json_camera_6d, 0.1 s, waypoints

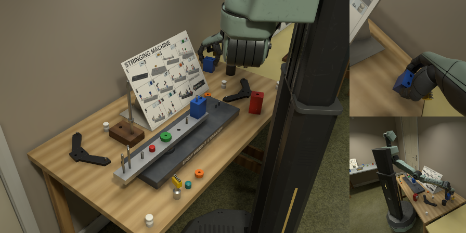R 181 -289 1808, 0 81 59, -88 -29 38, 48, tips 19 23 148, 30 89 150, 9 90 150, -13 52 67. Base. Camera 895, 1 -81 -59
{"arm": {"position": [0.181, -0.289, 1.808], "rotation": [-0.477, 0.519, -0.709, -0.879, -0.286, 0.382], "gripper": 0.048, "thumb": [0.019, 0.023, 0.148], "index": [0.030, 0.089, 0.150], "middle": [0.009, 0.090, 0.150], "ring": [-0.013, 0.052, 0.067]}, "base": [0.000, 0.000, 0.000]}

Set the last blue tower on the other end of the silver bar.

{"arm": {"position": [0.181, -0.300, 1.800], "rotation": [-0.476, 0.521, -0.709, -0.879, -0.286, 0.381], "gripper": 0.034, "thumb": [0.023, 0.055, 0.140], "index": [0.029, 0.072, 0.147], "middle": [0.008, 0.074, 0.145], "ring": [-0.013, 0.052, 0.067]}, "base": [0.000, 0.000, 0.000]}
